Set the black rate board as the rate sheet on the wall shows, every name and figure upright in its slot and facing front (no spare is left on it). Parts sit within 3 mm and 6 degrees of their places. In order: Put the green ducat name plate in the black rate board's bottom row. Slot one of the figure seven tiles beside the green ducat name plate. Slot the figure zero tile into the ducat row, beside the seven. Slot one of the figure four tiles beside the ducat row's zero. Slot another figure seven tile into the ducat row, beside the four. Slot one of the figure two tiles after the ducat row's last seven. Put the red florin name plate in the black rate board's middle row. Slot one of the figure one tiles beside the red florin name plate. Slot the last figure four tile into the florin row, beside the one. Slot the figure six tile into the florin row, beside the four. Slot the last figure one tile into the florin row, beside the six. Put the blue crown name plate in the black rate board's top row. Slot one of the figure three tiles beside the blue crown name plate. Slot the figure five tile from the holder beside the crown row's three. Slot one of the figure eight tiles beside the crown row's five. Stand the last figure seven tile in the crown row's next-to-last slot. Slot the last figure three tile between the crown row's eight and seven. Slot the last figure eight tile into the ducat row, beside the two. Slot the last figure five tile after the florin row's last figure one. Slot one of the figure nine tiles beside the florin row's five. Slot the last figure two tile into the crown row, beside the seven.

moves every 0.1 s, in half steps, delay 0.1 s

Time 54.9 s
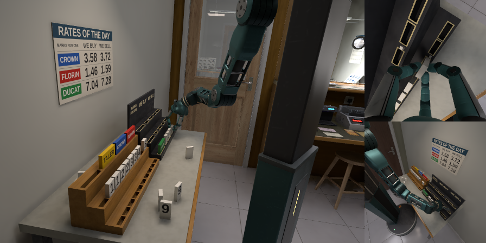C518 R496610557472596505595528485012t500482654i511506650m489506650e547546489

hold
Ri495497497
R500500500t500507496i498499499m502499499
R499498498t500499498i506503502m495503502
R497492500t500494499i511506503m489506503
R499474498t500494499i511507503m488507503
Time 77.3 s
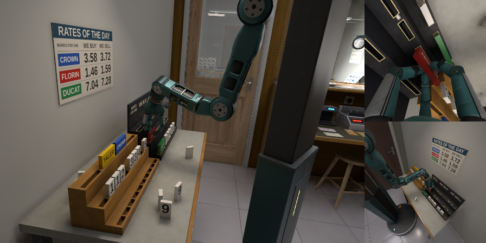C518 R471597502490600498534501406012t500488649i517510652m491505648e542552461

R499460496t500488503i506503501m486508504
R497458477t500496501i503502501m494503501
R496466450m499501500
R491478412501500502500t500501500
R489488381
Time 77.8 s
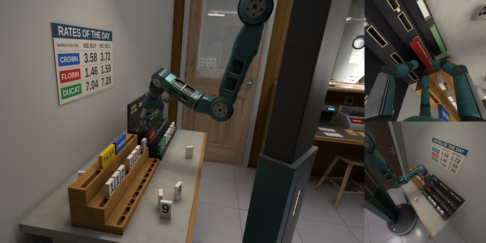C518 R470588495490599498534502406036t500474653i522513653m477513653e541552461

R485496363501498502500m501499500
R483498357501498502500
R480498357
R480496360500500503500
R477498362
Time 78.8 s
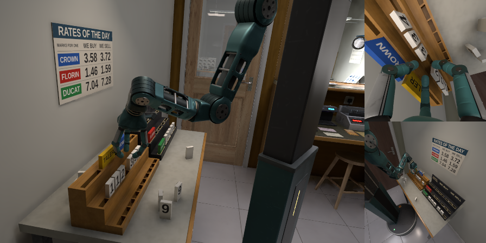C518 R460587423486599502535507406034t500475653i522513653m478513653e530548440

R474508372
R472510392
R475522428499498498500
R482532461
R492538486
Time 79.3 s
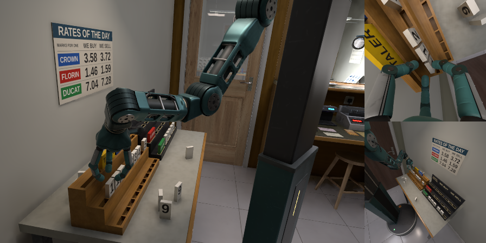C518 R453591396486599503535508407034t500475653i522513653m478513653e518537422

R498534497
R500522500
R498508501
hold
hold
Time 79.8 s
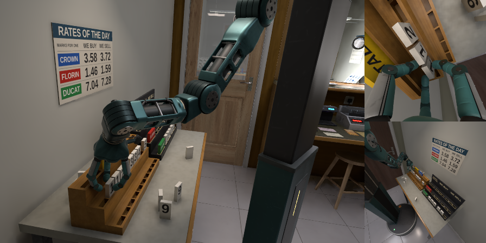C518 R453597395486599502535507407034t500475653i522513653m479512652e516535420

R503496500
R507494499
R506494498
R504498499
hold
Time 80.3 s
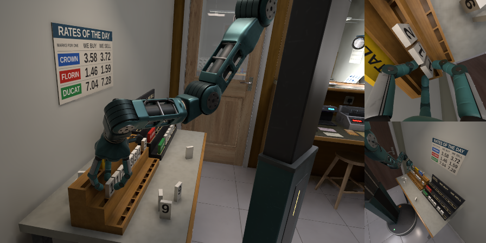C518 R454596394486599502535507407034t500475653i522513653m479512652e517535420

hold
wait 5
Rt500507500i494497500m505497500
Rt500512500i490494500m510494500
Rt500512500i489494500m511494500
Rt500505498i494497498m505497498
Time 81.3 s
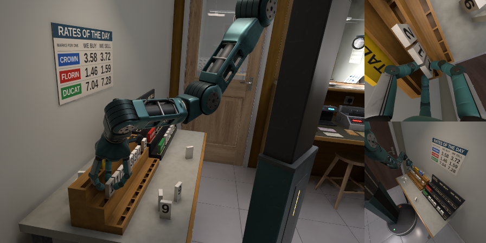C518 R454596394486599502535507407023t500481653i518510653m483510653e517535420

Rt500506496i491495494m508496495
Rt500508495i487492492m510494493
R500494500i488493493
R500484500t500506497i488493494
R500472500m507496496
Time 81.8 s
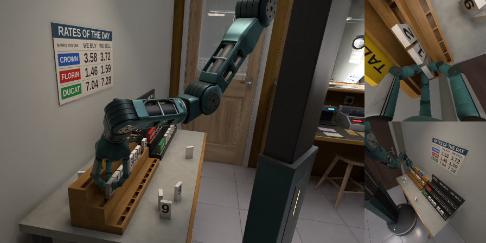C518 R454596394486599502535507407012t500487651i515509653m489506651e517535420

R501464502
R501450502498498501500
R500432503494494505500
R498424517491490507500
R497430541489486512500
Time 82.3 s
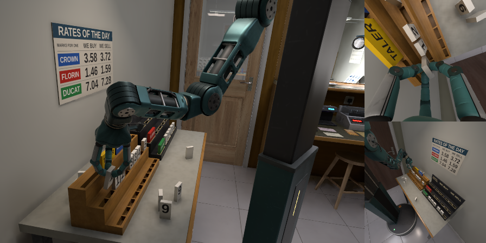C518 R454584394485599500537506407011t500488650i516509653m490506650e518537421

R503448574490488510500
R513468605495492507500
R522484626498496501500
R529496636502500496500
R532502639502504493500
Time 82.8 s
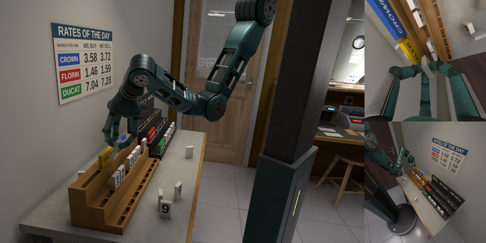C518 R456572415478597492545502411011t500488650i516509653m490506650e526545436

R527504640505504493500
R524504639506504495500
R522504639506504495500
R522504639506504495500
R524502639506504495500
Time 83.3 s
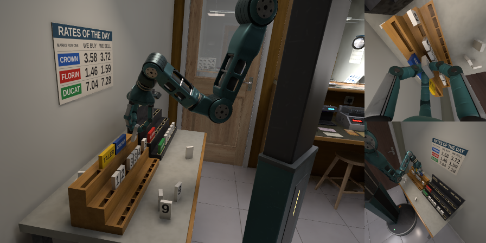C518 R463573451483598495542502409011t500488650i516509653m490506650e535551450

R526500638506504495500
R525496636506504495500
R523496635506504495500
R521498635506504495500
R519506636506504495500
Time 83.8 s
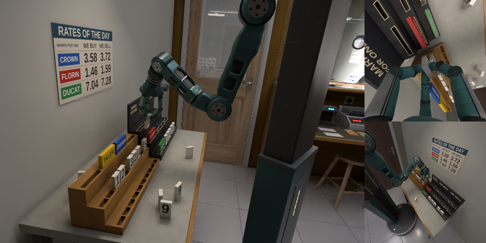C518 R470573487488599499539504408011t500488650i516509653m490506650e538551460

R519516633506504495500
R518538616502504496500
R517562589500504497500
R511572555
R503562526500502500500
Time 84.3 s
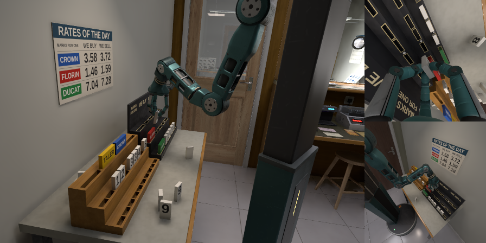C518 R475580519492600501537504407011t500488650i516509653m490506650e536550469

R498542507
hold
hold
hold
hold
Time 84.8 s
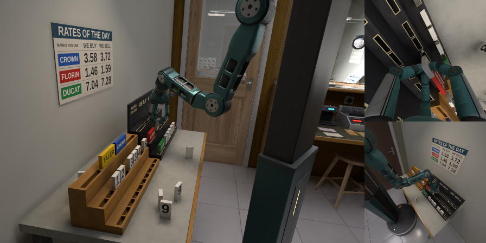C518 R475589522492600501536504407011t500489650i516509653m490506650e538550469

R500510503502500496500
R498520504503502495500
R497522505502502496500
R497518502
R498516501
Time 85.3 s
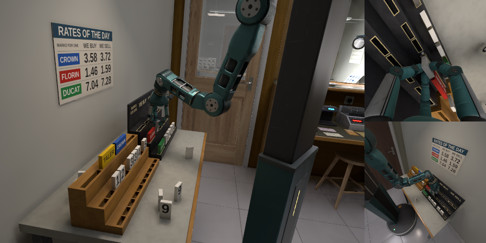C518 R475592523495600502535504406011t500489650i516509653m490506650e537550469

R500516500501500502500
R500516500502500506500
R500516500502500509500
R500510500
hold
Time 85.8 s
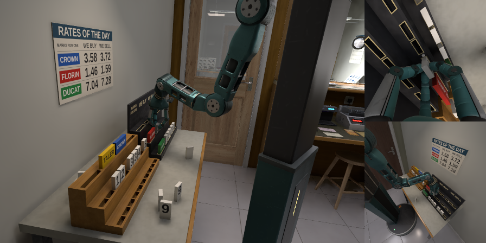C518 R475596523492600503535506407011t500489650i516509653m490506650e539551468

hold
Ri488493494
R500502500t500500499i492495496m501499499
R500498500t500492501i500500498m494504501
R500494500t500487502i505503500m489506503
R500476500t500488502i506503500m488507503
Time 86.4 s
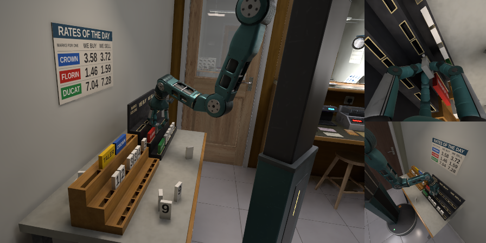C518 R474596523491600503535506406016t500484651i517510652m488507650e539551468

R500460497m491505502
R496458483m496502500
R492466461m499500500
R488478428498498501500
R487490398500498503500
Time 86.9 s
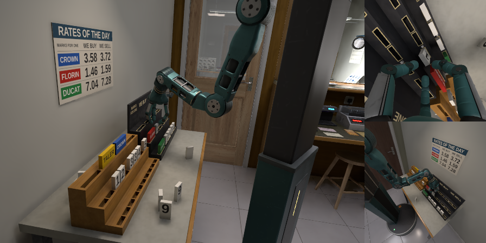C518 R473588518491599504535507407034t500474652i522513653m478513652e539551467

R484498377t500501500
R482502369498498501500
R482502369497498502500
R483500367
R483500367497500502500
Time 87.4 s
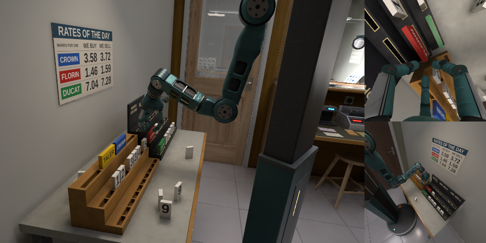C518 R469587485488599503536507407034t500475652i522513653m478513652e544553458

R483502370
R479508384498500501500
R478514405498500501500
R482526440
R489536470497502500500
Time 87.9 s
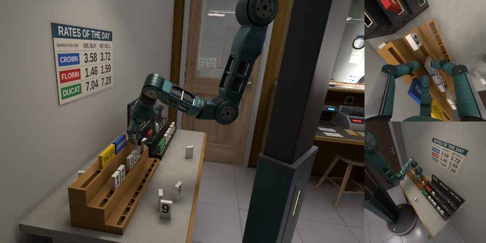C518 R464589456486599503536508407034t500475652i522513653m478513652e541552452

R495536491
R498530497
R500518500
hold
hold
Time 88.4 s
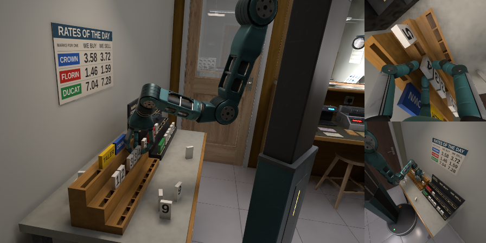C518 R463596454487599502535507407034t500475652i522513653m478513652e540552451

Rt500502500i497499500m502499500
Rt500508500i493496500m507496500
Rt500511500i490494500m510494500
Rt500508500i493496500
Rt500503499i494497498m505497498
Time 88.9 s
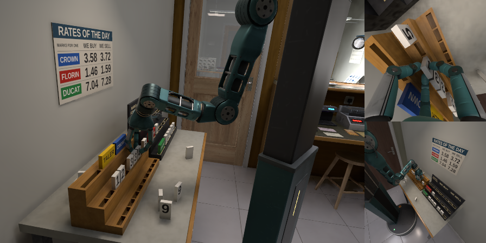C518 R463596454487599502535507407018t500484652i516509653m484509653e540552451

Rt500504497i491495494m507496495
R500498500t500507496i488493492m509495494
R498490501t500506497i489493494
R498478501
R498468501
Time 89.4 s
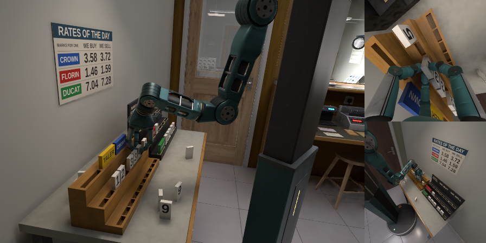C518 R463595454487599502535507407013t500486651i515509652m488507650e540552451

R501460502
R503446513
R504434530502500499500
R508434561
R513444590503500498500
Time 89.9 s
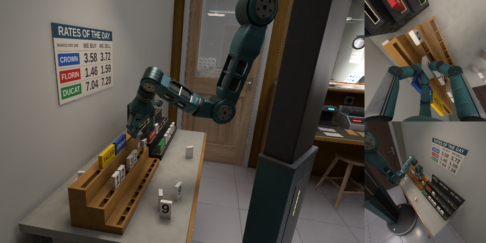C518 R464582458487599503535507407012t500487651i515509652m489506650e538551451

R518462616505500496500
R521478629505500496500
R523490635505500496500
R522496633505500496500
R520500630506500495500
